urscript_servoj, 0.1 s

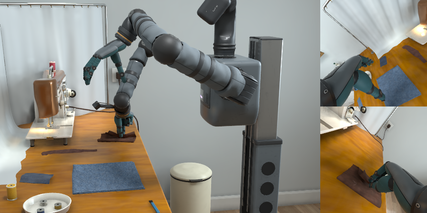R joints -64 141 25 107 78 -82 159, 382 -373 28, -3 -17 -98, -12 -98 17, 0, tips 14 38 126, 24 48 125, 4 49 126, -10 43 56, -22 42 51. L joints 117 19 -80 95 81 -97 75, 451 -1 323, 0 0 -100, -100 0 0, 96, tips 15 12 123, 21 -106 124, 4 -106 125, -13 -107 122, -28 -104 102. Torso joints 630. Camera 500 1366 545, -16 -96 -22, -99 16 0
servoj([-1.1178, 2.4545, 0.4297, 1.8632, 1.3554, -1.4395, 2.7808]) # right
rq_move(255) # right
set_thumb([0.014, 0.038, 0.126]) # right
set_index([0.024, 0.048, 0.125]) # right
set_middle([0.004, 0.049, 0.126]) # right
set_ring([-0.010, 0.043, 0.056]) # right
set_little([-0.022, 0.042, 0.051]) # right
servoj([2.0478, 0.3307, -1.3989, 1.6571, 1.4195, -1.6993, 1.3022]) # left
rq_move(0) # left
set_thumb([0.015, 0.012, 0.123]) # left
set_index([0.021, -0.106, 0.124]) # left
set_middle([0.004, -0.106, 0.125]) # left
set_ring([-0.013, -0.107, 0.122]) # left
set_little([-0.028, -0.104, 0.102]) # left
set_torso([0.630])

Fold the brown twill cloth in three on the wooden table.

servoj([-1.1164, 2.4585, 0.4336, 1.8633, 1.3610, -1.4431, 2.7805]) # right
rq_move(254) # right
set_thumb([0.017, 0.064, 0.116]) # right
set_index([0.020, 0.038, 0.120]) # right
set_middle([0.005, 0.039, 0.120]) # right
set_little([-0.021, 0.042, 0.051]) # right
